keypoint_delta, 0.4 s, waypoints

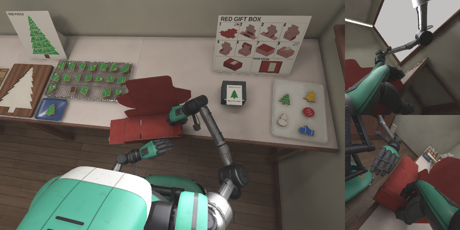R -80 912 326, 0 100 1, -100 0 -6, 36, tips 15 24 124, 21 74 125, 4 75 125, -12 72 121, -28 72 109. L -143 947 191, 74 64 22, -62 77 -18, 80, tips 15 0 124, 21 -94 125, 4 -94 125, -12 -95 122, -27 -95 107. Base. Camera 1764, -11 92 38, 99 12 0

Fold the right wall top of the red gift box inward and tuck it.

R500501501486500497516500499t501504500i500497500m500498500r499499500l500500500 L500500500t500499500i500500500m500500500r500500500l499499500 B500500500
